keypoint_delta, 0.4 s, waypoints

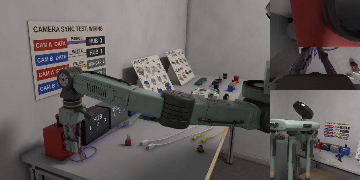R -216 410 809, -1 100 1, 46 0 89, 16. Base. Camera 1330, 0 25 97, 100 0 0

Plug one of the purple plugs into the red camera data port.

R491501505504499507496499492 B500500500
